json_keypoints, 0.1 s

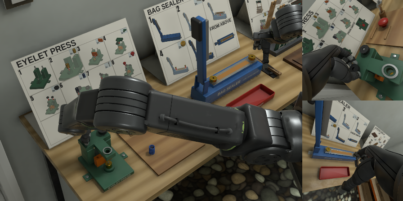R 466 89 279, 0 0 -100, 100 0 0, 81, tips 13 -10 103, 18 89 104, 3 89 105, -11 90 102, -24 88 86. L 309 618 111, 0 0 -100, -100 -7 0, 18, tips 14 -23 104, 20 -52 105, 5 -55 105, -8 -36 47, -18 -36 43. Base. Camera -425 475 939, 73 -5 -68, -5 -100 1
{"right": {"points": [465.7, 88.6, 399.2, 415.2, 88.7, 279.3, 515.8, 88.6, 279.1], "thumb": [12.5, -10.3, 103.3], "index": [17.8, 89.0, 104.3], "middle": [3.3, 89.5, 105.3], "ring": [-10.6, 89.9, 102.2], "little": [-23.7, 87.8, 85.8]}, "left": {"points": [309.7, 617.7, 231.4, 290.2, 616.3, 111.5, 328.2, 619.1, 111.3], "thumb": [13.6, -22.6, 104.3], "index": [20.1, -52.0, 105.2], "middle": [4.5, -54.7, 104.9], "ring": [-8.4, -35.9, 46.7], "little": [-18.2, -35.6, 42.6]}, "base": [0.0, 0.0, 0.000]}

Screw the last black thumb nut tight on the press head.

{"right": {"points": [465.7, 88.9, 399.0, 415.3, 88.9, 279.0, 515.9, 88.8, 278.9]}, "left": {"points": [310.1, 619.1, 232.4, 298.4, 622.8, 112.5, 320.6, 615.8, 112.4], "thumb": [12.0, -44.7, 96.2], "index": [18.2, -42.5, 101.5], "middle": [5.2, -45.5, 101.2], "ring": [-9.0, -36.5, 46.7], "little": [-18.0, -35.6, 42.5]}, "base": [0.1, 0.0, 0.000]}
